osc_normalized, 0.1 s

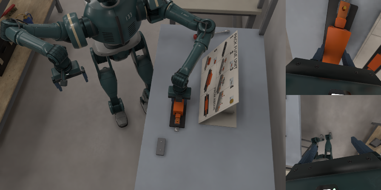R 374 -297 333, 0 0 -100, 0 -100 0, 110. L 507 167 50, 0 0 -100, 49 87 0, 50. Base. Camera 1167 -175 1392, -50 12 -86, 36 93 -8

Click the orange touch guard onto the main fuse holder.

[0.000, 0.000, 0.000, 0.000, 0.000, 0.000, -1.00, -0.001, -0.003, -0.016, 0.000, 0.000, 0.000, 0.26, 0.000, 0.000, 0.000]
